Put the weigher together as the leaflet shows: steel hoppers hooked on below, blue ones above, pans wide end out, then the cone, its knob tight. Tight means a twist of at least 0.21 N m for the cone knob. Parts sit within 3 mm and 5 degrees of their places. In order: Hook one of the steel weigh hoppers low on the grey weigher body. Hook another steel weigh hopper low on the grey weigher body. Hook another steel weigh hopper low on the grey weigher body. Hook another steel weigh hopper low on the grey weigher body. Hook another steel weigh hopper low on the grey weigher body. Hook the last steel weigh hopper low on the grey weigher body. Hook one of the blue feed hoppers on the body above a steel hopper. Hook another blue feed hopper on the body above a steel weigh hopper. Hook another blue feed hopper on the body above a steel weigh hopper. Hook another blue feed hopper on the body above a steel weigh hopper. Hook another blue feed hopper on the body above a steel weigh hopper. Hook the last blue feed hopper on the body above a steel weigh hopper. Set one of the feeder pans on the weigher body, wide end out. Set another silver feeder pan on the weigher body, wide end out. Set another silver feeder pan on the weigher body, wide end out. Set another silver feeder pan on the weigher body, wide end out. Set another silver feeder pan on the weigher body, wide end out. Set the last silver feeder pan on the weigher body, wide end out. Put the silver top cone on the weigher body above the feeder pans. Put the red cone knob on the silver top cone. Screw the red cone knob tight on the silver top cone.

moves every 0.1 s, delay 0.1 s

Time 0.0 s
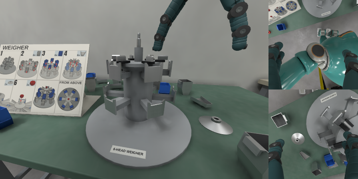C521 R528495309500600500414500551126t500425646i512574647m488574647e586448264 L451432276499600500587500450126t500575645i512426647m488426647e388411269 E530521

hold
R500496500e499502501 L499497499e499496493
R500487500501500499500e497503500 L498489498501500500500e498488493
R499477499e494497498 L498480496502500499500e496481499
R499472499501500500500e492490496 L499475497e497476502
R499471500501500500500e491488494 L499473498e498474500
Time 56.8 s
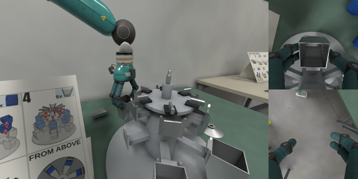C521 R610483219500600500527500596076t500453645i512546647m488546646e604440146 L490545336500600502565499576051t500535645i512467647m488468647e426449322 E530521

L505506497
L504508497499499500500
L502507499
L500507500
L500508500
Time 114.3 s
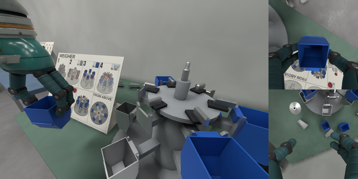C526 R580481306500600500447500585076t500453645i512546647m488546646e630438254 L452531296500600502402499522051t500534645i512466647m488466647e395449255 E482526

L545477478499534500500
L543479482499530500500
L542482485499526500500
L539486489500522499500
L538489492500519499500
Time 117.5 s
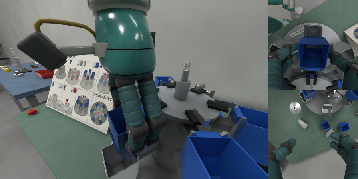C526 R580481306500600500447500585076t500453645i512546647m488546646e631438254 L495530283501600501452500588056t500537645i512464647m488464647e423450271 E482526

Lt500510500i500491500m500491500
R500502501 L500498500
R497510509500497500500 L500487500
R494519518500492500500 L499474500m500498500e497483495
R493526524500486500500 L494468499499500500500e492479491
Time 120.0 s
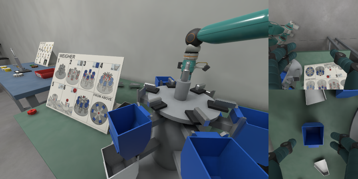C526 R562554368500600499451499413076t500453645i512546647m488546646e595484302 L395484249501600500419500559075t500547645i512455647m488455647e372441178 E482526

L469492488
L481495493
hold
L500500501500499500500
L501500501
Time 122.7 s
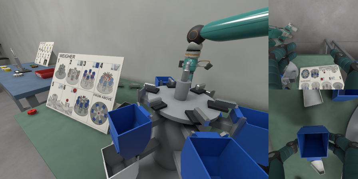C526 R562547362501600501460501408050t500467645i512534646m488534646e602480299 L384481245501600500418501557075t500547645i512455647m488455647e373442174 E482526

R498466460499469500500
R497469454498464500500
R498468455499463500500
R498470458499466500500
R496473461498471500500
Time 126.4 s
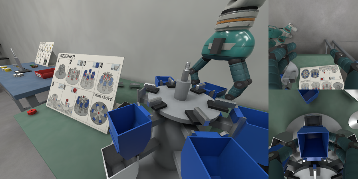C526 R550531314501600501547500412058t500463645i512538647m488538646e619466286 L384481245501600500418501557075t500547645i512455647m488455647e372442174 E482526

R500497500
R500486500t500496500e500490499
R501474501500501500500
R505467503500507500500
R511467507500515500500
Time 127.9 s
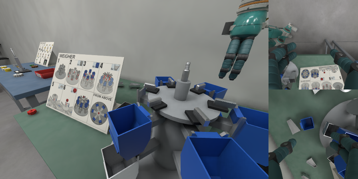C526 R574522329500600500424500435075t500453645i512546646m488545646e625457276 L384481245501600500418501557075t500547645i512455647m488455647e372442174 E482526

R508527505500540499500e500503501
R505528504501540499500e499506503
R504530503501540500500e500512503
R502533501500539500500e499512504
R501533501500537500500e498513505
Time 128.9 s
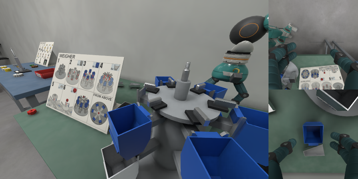C526 R578554332500600500414500551075t500453645i512546646m488545646e624468280 L384481245501600500418501557075t500547645i512455647m488455647e372442174 E482526

hold
hold
R499511500501499499500t500505500i500496500m500495500
R499523500501498499500i500495500
R500527500t500505500i500495500m500494500
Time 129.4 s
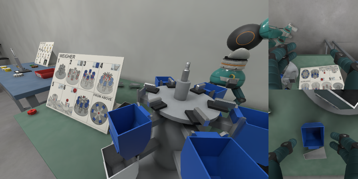C526 R578559332500600500413500550069t500456645i512543646m488542646e623471281 L384481245501600500418501557075t500547645i512455647m488455647e372442174 E482526

R500523500t500505500i500495500m500495500
R500513500t500505500i500495500m500495500
Rt500505500i500495500m500495500
R500500500t500505500i500495500m500495500
Rt500505500i500495500m500495500
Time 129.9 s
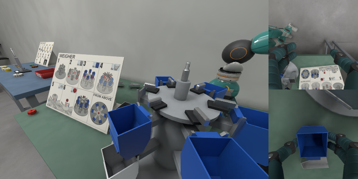C526 R578565332500600501413500550055t500463645i512536647m488536646e622474282 L384481245501600500418501557075t500547645i512455647m488455647e372442174 E482526

Rt500505500i500495500m500495500
Rt500501500i500499500m500500501
Rt500507499i500495499m500495499
Rt500514497i500490498m500490498
R500498500t500519495i500486497m500486497
R500486500t500518496
R499473501i500485497m500485497
R498464501t500518496
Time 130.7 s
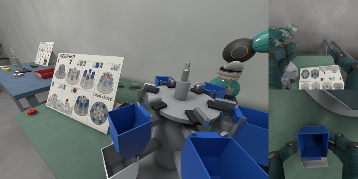C526 R578561332500600501413500550051t500466645i512534646m488534646e623471281 L384481245501600500418501557075t500547645i512455647m488455647e372442174 E482526

R497460501
R492455502
R488451504
R481449506499504500500e493485507
R474447508499510500500
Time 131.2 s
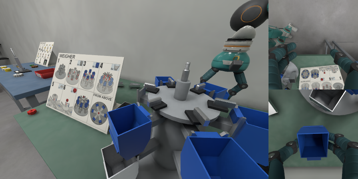C526 R573537334500600501414500551050t500466645i512534646m488534646e623462281 L384481245501600500418501557075t500547645i512455647m488455647e372442174 E482526

R465451509499518500500
R458456511500525500500
R451463510500530500500
R446469506500533500500
R443477500500535499500
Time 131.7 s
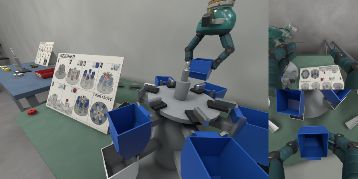C526 R551512338500600500443500582050t500466645i512534646m488534646e608461295 L384481245501600500418501557075t500547645i512455647m488455647e372442174 E482526

R441483496500536500500e457497527
R441490492500536500500
R443496488500535500500
R446502485500532500500
R450502484501529500500
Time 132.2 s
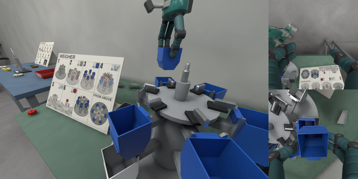C526 R519506334500600499505501600050t500466645i512534646m488534646e585462308 L384481245501600500418501557075t500547645i512455647m488455647e372442174 E482526

R455505483500526501500
R461507481500522501500
R469511478500518500500
R477515476501514500500e485504503
R487519477500510501500
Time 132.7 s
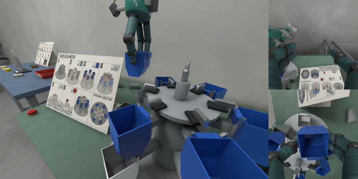C526 R498511324500600500546500589050t500466645i512534646m488534646e570464311 L384481245501600500418501557075t500547645i512455647m488455647e372442174 E482526

R494521480500506501500
R498522487
R500521493
R500512497
R500504499
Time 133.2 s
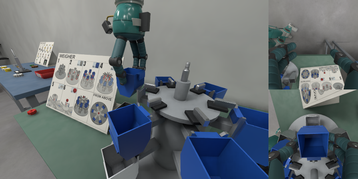C526 R495522316500600500552500585050t500466645i512534646m488534646e569469312 L384481245501600500418501557075t500547645i512455647m488455647e372442174 E482526

hold
hold
R502504499
R503507499499501500500
R502508499
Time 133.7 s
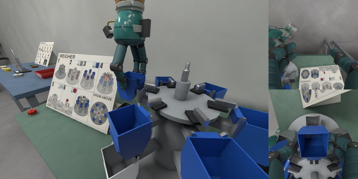C526 R496523316500600500553501585050t500466645i512534646m488534646e570470312 L384481245501600500418501557075t500547645i512455647m488455647e372442174 E482526

R501508499
R501509499
R500509500
R500508500
R500508500
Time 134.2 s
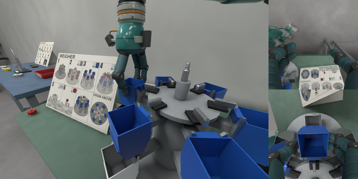C526 R496528315500600499553501585050t500466645i512534646m488534646e570473311 L384481245501600500418501557075t500547645i512455647m488455647e372442174 E482526

R500508500
R500506500
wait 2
Rt500513497i500489498m500489498
R500500500t500505500i500496500m500496500
Rt500499500i500501500m500501500
Rt500498500i500502500m500502500
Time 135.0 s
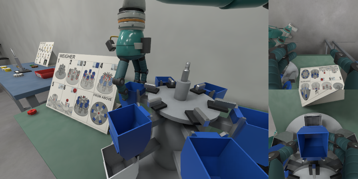C526 R496530315500600499553501585053t500464645i512535647m488535646e570474311 L384481245501600500418501557075t500547645i512455647m488455647e372442174 E482526

Rt500497500i500503500m500503500
Rt500496500i500504500m500504500
Rt500489500i500510500m500510500
Rt500491500
hold
hold
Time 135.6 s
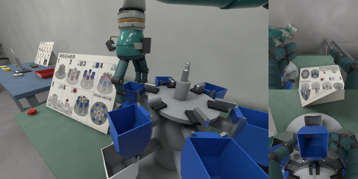C526 R496530315500600499553501585074t500454645i512545647m488545647e571474311 L384481245501600500418501557075t500547645i512455647m488455647e372442174 E482526

R500486500t500504500i500496500m500496500
R501472501t500505500i500496500m500496500
R506466504t500503500i500497500m500497500
R514467509t500505500i500496500m500496500
R527474517500499499500t500501500i500499500m500499500
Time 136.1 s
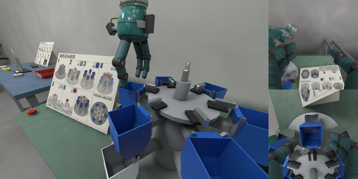C526 R499517317499600499553501585066t500458646i512542647m488542646e573467311 L384481245501600500418501557075t500547645i512455647m488455647e373442174 E482526

R538483525500498499500e532486492
R547491529500497500500
R551497531500496500500t500499500
R554504531500496500500 L500500500
R554510530500495500500
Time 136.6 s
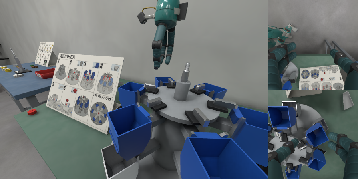C526 R524513333499600500548501588065t500459645i512541647m488541646e593464305 L384481245501600500418501557075t500547645i512455647m488455647e372442174 E482526

R554517527500495499500
R553523524500495499500
R552529520501494500500e528503482
R551533516501494500500e526503482
R548534512500495500500
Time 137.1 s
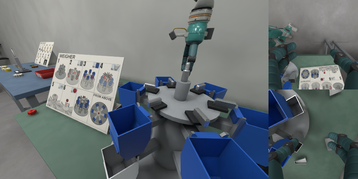C526 R553526345500600500538500592065t500458645i512541647m488541646e609466295 L384481245501600500418501557075t500547645i512455647m488455647e372442174 E482526

R544535510500496500500
R540533509501496500500
R538533507501496500500
R534531506501497500500
R531529506500498500500
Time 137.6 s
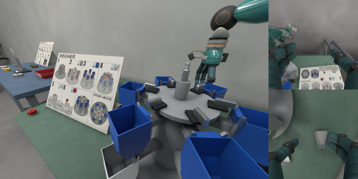C526 R575544350500600500531500595065t500458645i512541647m488541646e616470289 L384481245501600500418501557075t500547645i512455647m488455647e372442174 E482526

R527527505
R523526504
R519524503
R514521503
R508514502
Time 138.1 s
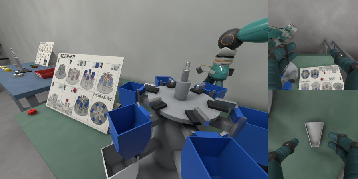C526 R588558352500600500531500595065t500458645i512541647m488541646e617476288 L384481245501600500418501557075t500547645i512455647m488455647e372442174 E482526

hold
hold
hold
R499511500t500505500i500495500m500495500
R498523500501500499500e495508503
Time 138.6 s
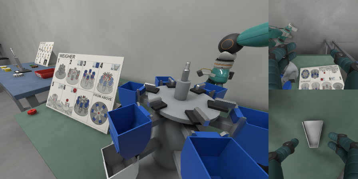C526 R588561352500600500531500595064t500459646i512540647m488540646e617477288 L384481245501600500418501557075t500547645i512455647m488455647e372442174 E482526

R499526499t500505500i500495500m500495500
R499521501t500505500i500495500m500495500
R500514500t500505500i500495500m500495500
Rt500505500i500495500m500495500
Rt500505500i500495500m500495500
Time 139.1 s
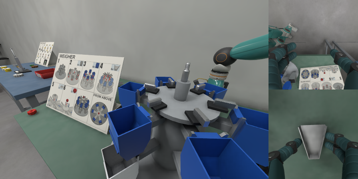C526 R588571352501600501531499595048t500467646i512533647m488532647e614482289 L384481245501600500418501557075t500547645i512455647m488455647e372442174 E482526

R500500499t500505500i500495500m500495500
Rt500505500i500495500m500495500
Rt500501500i500499500m500495500
Ri500500499m500495500
Rm500495500
Rt500508498i500494499m500496499
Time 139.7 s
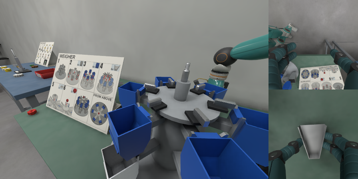C526 R588571352501600501531499595041t500470646i512531646m488526647e615482289 L384481245501600500418501557075t500547645i512455647m488455647e372442174 E482526

Rt500515496i500489498m500492497
R500498500t500520494i500485497m500488496
R500487500
R499473501m500487496
R495464499500499500500
